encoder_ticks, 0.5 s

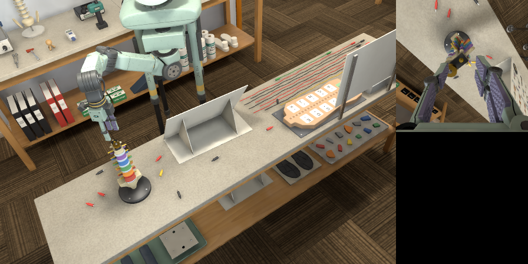R joints 58 123 -84 64 -61 108 112, 750 -194 1117, 1 0 -100, -99 17 -1, 47. Torso joints 616. Base. Camera 1701 242 2039, -70 -7 -71, 1 99 -11
2711,3450,1090,2780,1350,3276,3323,47,616,0,0,2048

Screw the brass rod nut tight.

2899,3383,1260,2941,1309,3339,3341,47,617,0,0,2048
